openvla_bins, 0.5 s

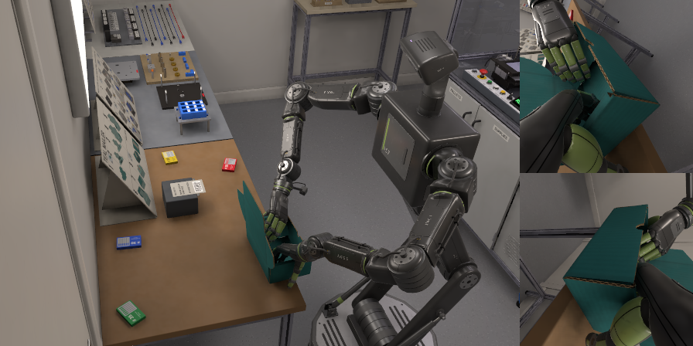R 12 192 1835, -68 70 23, 34 57 -74, 73, tips 16 7 125, 21 94 125, 4 96 125, -12 92 122, -28 93 108. L 74 309 1694, -38 83 41, 34 54 -77, 81, tips 15 1 125, 21 -94 125, 4 -94 125, -12 -94 122, -27 -95 107. Base. Camera 1278, 4 -80 -60

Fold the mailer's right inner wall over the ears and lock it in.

122 124 127 128 128 128 129 128 138 127 128 120 128 128 121 128 128 122 128 128 123 129 128 128 128 128 128 128 218 128 128 128 128 129 129 128 128 128 128 128 128 128 128 128 128 128 128
